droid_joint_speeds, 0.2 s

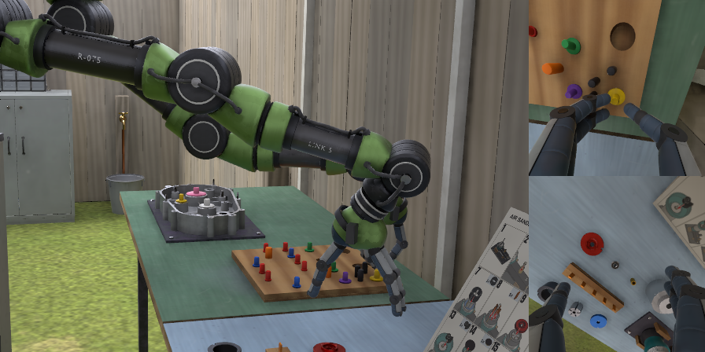R joints 3 73 3 11 -114 18, 708 -237 133, 0 -1 -100, 94 -34 0, 126, tips 0 -75 146, 12 74 147, -12 74 147. L joints -5 47 43 -18 -60 -148, 772 184 63, -8 -2 -100, 92 37 -8, 18, tips 0 18 145, 12 -17 147, -12 -17 147. Torso joints 655. Base. Camera 668 -1392 567, -10 97 -20, 99 11 3

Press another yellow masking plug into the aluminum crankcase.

[0.00, 0.00, 0.01, 0.00, 0.00, 0.00, 0.00, 0.000, 0.000, 0.000, 0.000, 0.000, 0.000, 0.000, 0.000, 0.000, 0.00, 0.00, 0.00, 0.00, 0.00, 0.00, 0.85, 0.000, 0.000, 0.000, 0.000, 0.000, 0.000, 0.000, 0.000, 0.000, 0.000, 0.000, 0.000, 0.00]
